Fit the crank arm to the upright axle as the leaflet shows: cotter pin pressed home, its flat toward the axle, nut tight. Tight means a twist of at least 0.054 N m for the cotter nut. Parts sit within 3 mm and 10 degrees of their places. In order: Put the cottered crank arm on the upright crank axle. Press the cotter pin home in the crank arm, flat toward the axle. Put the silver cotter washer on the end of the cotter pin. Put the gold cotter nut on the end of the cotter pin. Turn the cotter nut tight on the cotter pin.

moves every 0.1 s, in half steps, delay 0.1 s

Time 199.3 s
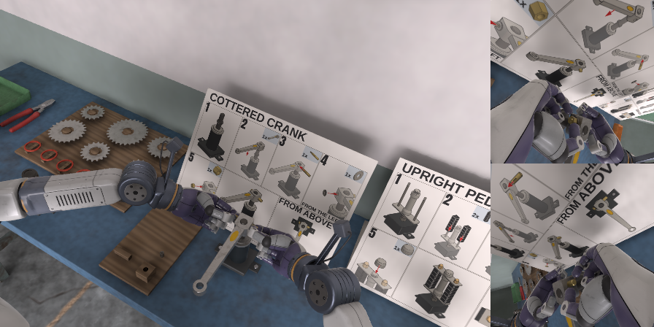C544 R521664371411499546533569564008t517530607i518564608m506543571r490541562l479539556e577662253 L515664374586502449466429439007t518469606i518437608m507456574r490460566l479461559e385657364

L500500500500500500500
R500500500m500500501r500500502l500500502
L500500500
hold
Rr500499501
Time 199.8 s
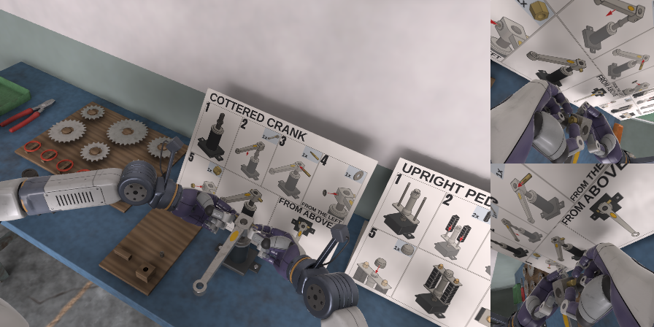C544 R522664371411500546535565568007t517531606i518564608m506543574r490541565l478539559e576663252 L515664373586502449466429439007t518469606i518437608m507456574r490460566l479461559e385657364

hold
L501500497
hold
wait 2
L498500501486500508500
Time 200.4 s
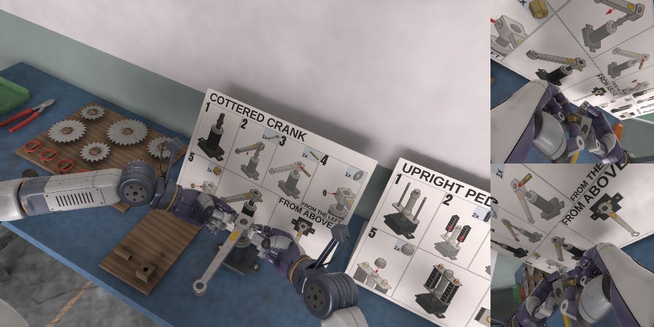C544 R522664371411500546535565568007t517531606i518564608m506543574r490540566l478539559e576663252 L515664373586502449466429439007t518469606i518437608m507456574r490460566l479461559e385657364

L497500499474500515500
L498498501468498517500
L500500500467498520500
L500498500467500520500
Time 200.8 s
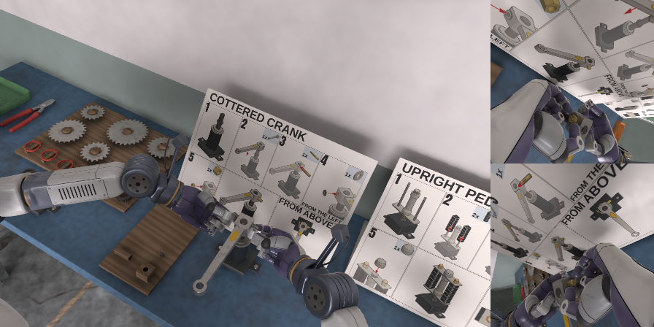C544 R522664371411500546535565568007t517531606i518564608m506543574r490540566l478539559e576663252 L515664373587501450474416453007t518469606i518437608m507456574r490460566l479461559e386655365

L500498500469500519500
L500500500469500519500
L502500499469500519500
L502500499469500519500
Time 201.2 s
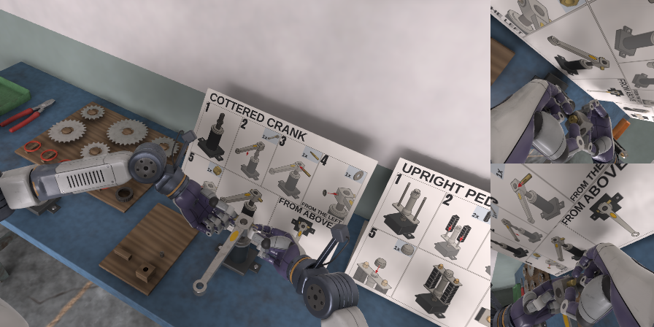C544 R522664371411500546535565568007t517531606i518564608m506543574r490540566l478539559e576663252 L515663373586502450487404474007t518469606i518437608m507456574r490460566l479461559e390653368

L500500500467500520500
L500500500467500520500e521486509
L500498500468500517500e521486509
L499498498468500517500
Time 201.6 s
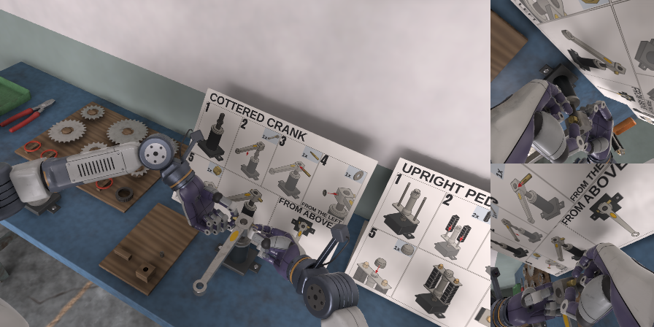C544 R522664371411500546535565568007t517531606i518564608m506543574r490540566l478539559e576663252 L515663373586502450501400498007t518469606i518437608m507456574r490460566l479461559e395651370

L498498501469500519500
Rt500503499i500497499l501500499 L500500500469500519500t500497499i500503499l500500499
R500498500t500499500i500499500l501500500 L502500499471500518500t500499500i500501500l500501500
Rt500502499i500498499e504494499 L500500500481500512500t500497499i500503499
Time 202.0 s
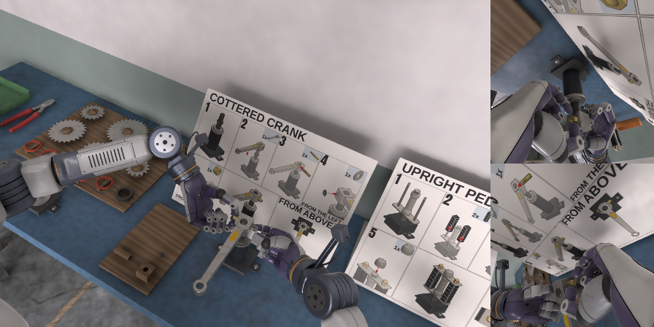C544 R522664371411500546535565568006t517532606i518563608m506543574r490540566l479539559e576663252 L515663373586501450514403522005t518468606i518438607m507456574r490460566l479461559e400649371

Rt500499500i500500501 Lt500494498i501506498m500500497r500500497l500500497
Lt500499500i500501500m499500500r500500501l501500500
Rt500504500i500495500 Lt500498499i500502499m500500499r500500499l501499499
Ri501494500 Lt501493496i501506497m500500498r500499498l500499499
